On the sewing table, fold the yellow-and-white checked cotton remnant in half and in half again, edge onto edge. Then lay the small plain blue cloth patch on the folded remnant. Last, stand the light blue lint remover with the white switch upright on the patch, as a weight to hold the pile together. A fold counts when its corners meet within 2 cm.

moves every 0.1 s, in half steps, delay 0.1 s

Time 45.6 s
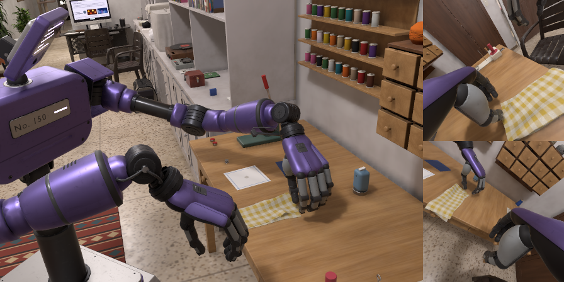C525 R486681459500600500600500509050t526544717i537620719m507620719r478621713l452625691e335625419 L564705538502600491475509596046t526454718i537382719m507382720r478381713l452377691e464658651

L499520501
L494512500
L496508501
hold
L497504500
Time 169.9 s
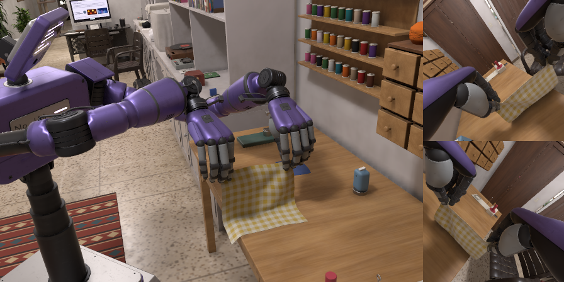C525 R495671541505598481546481413000t523572718i537593721m507595721r478588713l451591691e383603505 L555673557506598479481522596000t526427717i537408720m507411720r478411713l452409691e466659676

R485532534504500501500e505532523 L490532535506502503500
R488528528 L491528528
R491522520 L493522521504500501500
R493516515 L496514515
R493508507 L496506507503502503500
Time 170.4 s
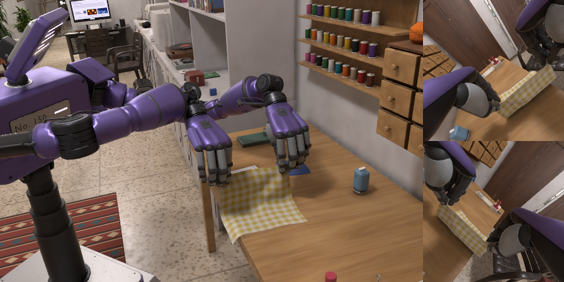C525 R493679549504598483546483413000t523572718i537593721m507595721r478588713l451591691e384607509 L553681565505598482481519596000t526427717i537408720m507411720r478411713l452409691e464664683

hold
hold
hold
hold
hold
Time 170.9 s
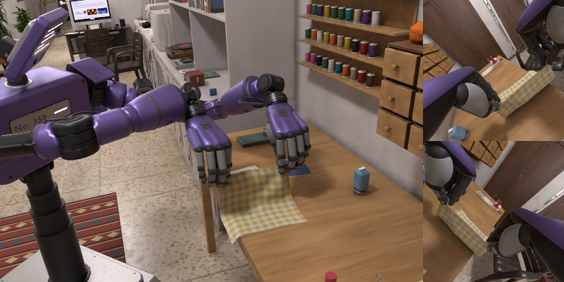C525 R493679549504598483546483413000t523572718i537593721m507595721r478588713l451591691e384608509 L553681566504598482482518597000t526427717i537408720m507411720r478411713l452409691e464663683

hold
R499504487504500501500 L500504489503500500500
R502508473507500502500 L502508476506500500500
R503516458511500503500 L503514460508500500500
R506520452514500503500 L506518455508500500500
R508524451514500503500 L506520455508500500500
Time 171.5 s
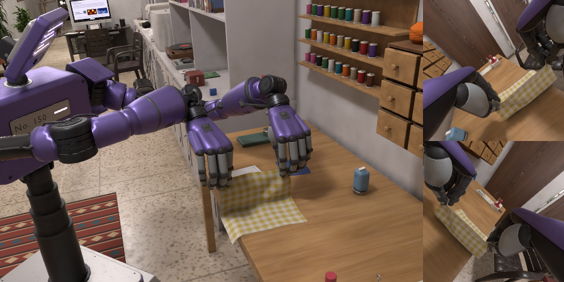C525 R494681545503599487546487412000t523572718i537593721m507595721r478588713l451591691e383609504 L553683561502599486482514597000t526427717i537408720m507411720r478411713l452409691e466661677

R506526452513500504500 L506520458507498499500
R508526453511500503500e495522469 L505524459507498499500
R506528455511500503500 L506526460507498496500
R506530458510500502500 L506528460507500496500
R506534458510502502500 L505530462506500497500
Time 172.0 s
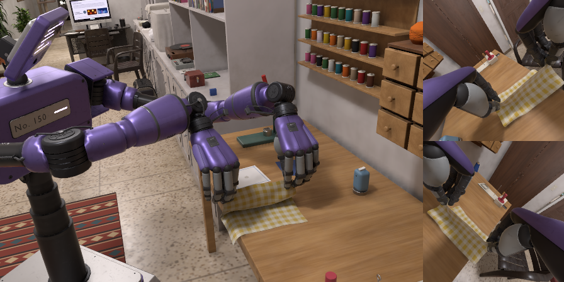C525 R497688533500600499547499412000t523572718i537593721m507595721r478588713l451591691e381613491 L556690550499600494482506598000t526427717i537408720m507411720r478411713l452409691e467655662

R508536462510502502500 L506532466507498499500
R506538463510500502500 L506532469509498497500
R505540468508500500500 L503534469507500496500
R505540468508500500500 L502536470506500497500
R503540475507500502500 L500534477506498497500
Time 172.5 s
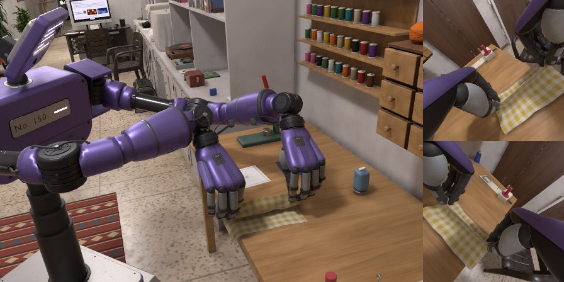C525 R499698524497600508547509412000t523572718i537593721m507595721r478588713l451591691e379620483 L558699541497600502482498598000t526427717i537408720m507411720r478411713l452409691e466649647

R502534482506500500500e500524503 L500528483504498496500
R499526487 L497520489503500494500
R499516490501502499500 L496512493501500496500
R496508496 L496506496
R496504499
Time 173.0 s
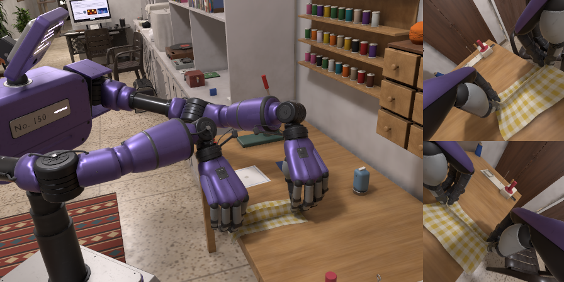C525 R500706519496599513546514413000t523572718i537593721m507595721r478588713l451591691e378624480 L559706537497600506482493598000t526427717i537408721m507411720r478411713l452409691e465646639

L494500503
hold
hold
hold
R497500497500500497500t506531488 L497496497t503475491l500499500
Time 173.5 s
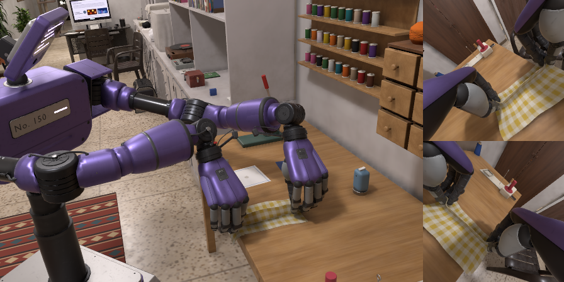C525 R500706519496599513546514412000t523572718i538593721m507595721r478588713l451591691e378625479 L559706537498600506482494598000t526427717i537408721m507411720r478411713l452409691e465647640

R499500493t505518493i499491496m500498497r499508500l499507501 L496496493t502487494i499508496m500500497r500493500l499492500
R499500490500500500500t503492498i499510499m500512498r500516501l497518501 L496496490499500499500t501510499i500488500m500482500r500479501l497482501
R500500486t503477500i499520500m500518499r500524501l499526500 L496500490t501524501i500478499m500474500r500473500l500475500
R502498487t504475500i499521500m500521500r501516499l502521499 L497500491499500499500t501529502i499480500m500478500r501481500l501484500
R500498486t500479501i500517500m500513501r500511499 L496498490t500519502i500485500m500487500r500489499l501488499
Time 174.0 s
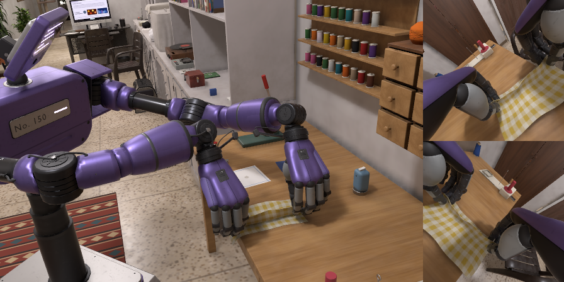C525 R501706517496599513546513412012t526565717i537602720m507606719r478604714l449609692e378625478 L560706535498600505482494598013t526436716i537397720m507395719r478392714l450391692e465646637

R500500486t500492500i500507498m500505500r500508499l501505499 L496494487497498497500t500507500l501494499
R500500489i500502499 L495496489497498497500r500498500
R500502489 L494500491
R499500490 L493500493497500497500l500499500
R497500491 L493496496
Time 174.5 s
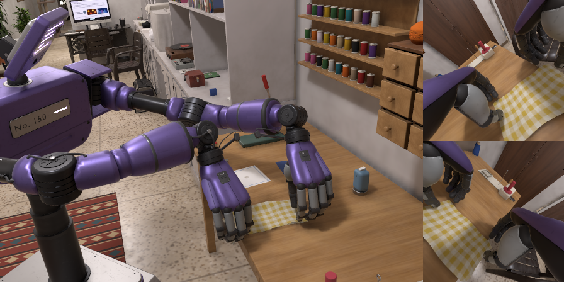C525 R502706513496599513546514412046t527546718i537618719m507618719r478618712l452622691e377625477 L561706531498600504482496598046t527454717i537382720m507382719r478381713l452379691e464643633

R499498496
L493496501
hold
hold
hold
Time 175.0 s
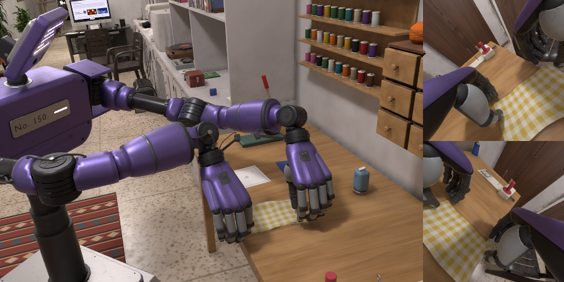C525 R502706512496599513546514412046t527546718i537618720m507618719r478618712l452622691e377625477 L561706530499600503482497598046t527454717i537382720m507382719r478382713l452378691e464644633

hold
hold
R500498489494500497500 L497496491490500498500
R502492479489500497500 L502492482482500495500
R503478472482500495500 L502480476473500493500
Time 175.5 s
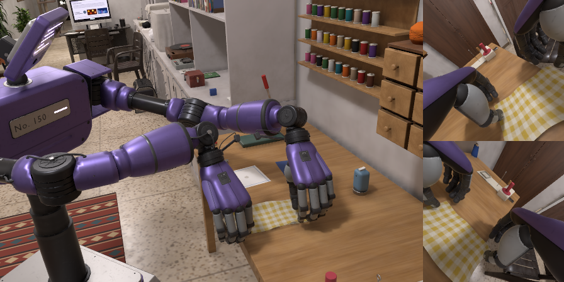C525 R503706510498599510546510412046t527546718i537618720m507618719r478618712l452622691e377625477 L562706528500600499482501598046t527454717i537382720m507382719r478382713l452378691e464645634

R505464473480500494500 L502464476469498491500
R500448483482500495500e509476530 L500446486475498494500
R497438494487500498500e509470533 L499436496483500497500
R497438503493500498500e511476531 L497436500489500500500
R497448503494500500500e509484530 L496446504492500500500e507462479
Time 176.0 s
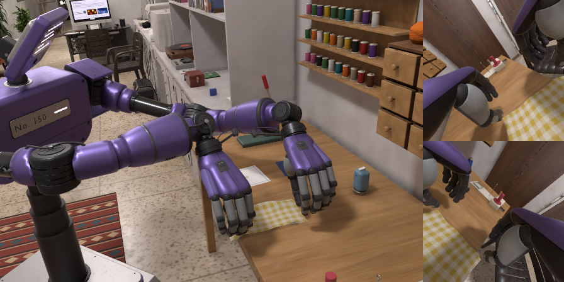C525 R504693505502600496546496412046t527546718i537618720m507618719r478619712l451622691e378617478 L563694523506598479482521596046t527454717i537382720m507382719r478382713l452378691e464655643

R497464503 L499462504
R497472503497500500500 L500470503497500500500
R494486503 L496482501
hold
hold
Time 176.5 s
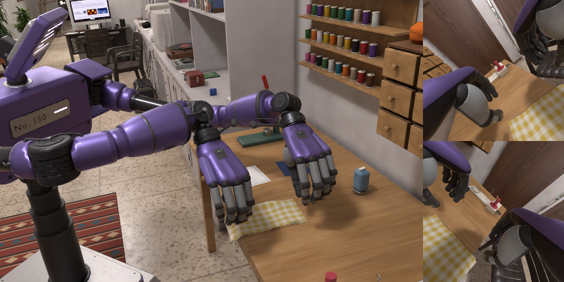C525 R504685505502600493546493412046t527546718i537618720m507618719r478619712l451622691e378612480 L563686523506597476482524595046t527454717i537382720m507382719r478382713l452378691e465652646

hold
hold
hold
hold
L496498501
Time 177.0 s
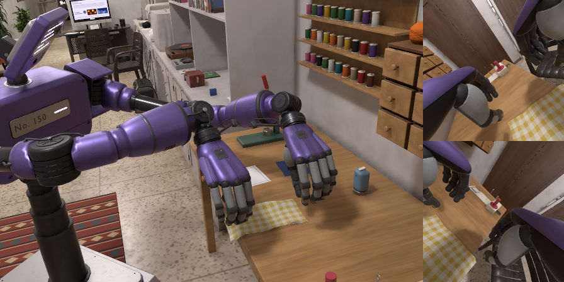C525 R504685505502600493546493412046t527546718i537618720m507618719r478619712l452622691e378612480 L563686523506597476482524595046t527454717i537382720m507382719r478382713l452378691e465652646

hold
R496500501
hold
hold
R492498486500490500500 L482498507499492499500t500508500i500492499m500492500r500491500l500491500
R485496470501482501500 L462496512499484499500t500517500i500483499m500483500r500485500l500484500
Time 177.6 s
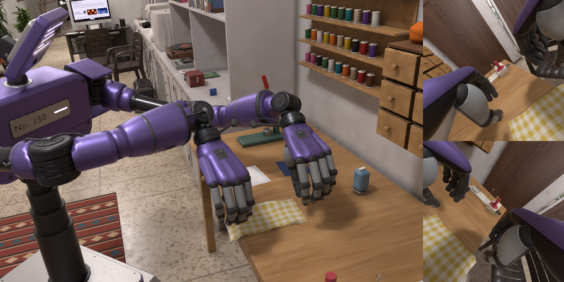C525 R504686505502600493546493412046t527546718i537618720m507618719r478619712l451622691e378612480 L563686523506597476482524595046t527454717i537382720m507382719r478382713l452378691e465652646

R481492454504476501500 L446496516496478499500t500520500i500480500m500482500r500479500l500480500
R481490452507472502500 L439494515496476499500t500514500m500486500
R478490446507472502500e462502420 L435498519497476500500
R477492442506468503500 L428498520497474503500
R474488436506464503500 L423498521497472506500i500499500
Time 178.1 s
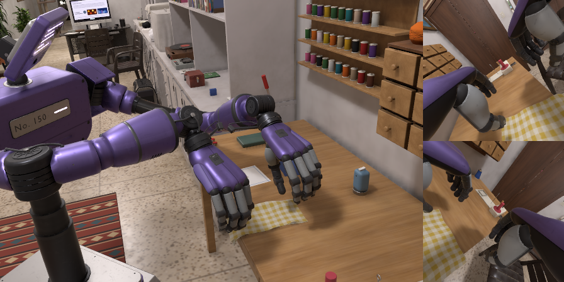C525 R500684495502600494565495424046t527546718i537618720m507618719r478619712l452622691e370610460 L550684527515596475462529588089t526475718i537361720m507360719r478359713l452356691e462670665

R473488435508464503500 L419500520499472504500
R476490432507466502500 L416502517501472504500
R477492436507466502500e450518434 L414502514503470503500
R478492443506468500500 L412504510503468503500
R480492447506470500500 L411508506503468500500
